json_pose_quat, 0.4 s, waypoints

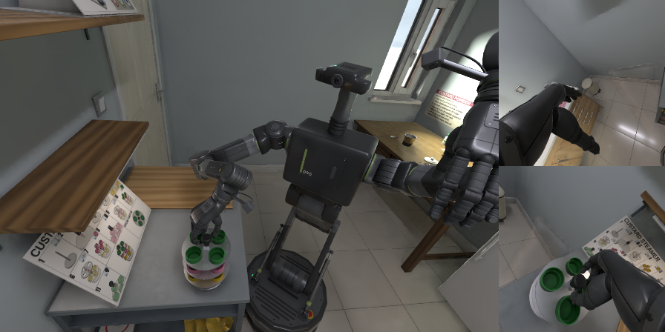R 487 -191 192, 0 0 -100, 92 -40 0, 28, tips 15 17 125, 15 76 126, 6 43 74, -10 40 66, -22 39 60. L 421 245 579, 0 0 -100, -100 0 0, 96, tips 15 12 123, 21 -106 124, 4 -106 125, -13 -107 122, -28 -104 102. Base. Camera 823 132 783, -72 -42 -56, -55 83 9
{"right": {"position": [0.487, -0.191, 0.192], "rotation": [0.000, 0.836, 0.548, 0.002], "gripper": 0.028, "thumb": [0.015, 0.017, 0.125], "index": [0.015, 0.076, 0.126], "middle": [0.006, 0.043, 0.074], "ring": [-0.010, 0.040, 0.066], "little": [-0.022, 0.039, 0.060]}, "left": {"position": [0.421, 0.245, 0.579], "rotation": [0.002, -0.706, 0.708, 0.000], "gripper": 0.096, "thumb": [0.015, 0.012, 0.123], "index": [0.021, -0.106, 0.124], "middle": [0.004, -0.106, 0.125], "ring": [-0.013, -0.107, 0.122], "little": [-0.028, -0.104, 0.102]}, "base": [0.000, 0.000, 0.000]}

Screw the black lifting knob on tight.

{"right": {"position": [0.485, -0.191, 0.207], "middle": [0.006, 0.044, 0.074], "little": [-0.021, 0.039, 0.060]}}
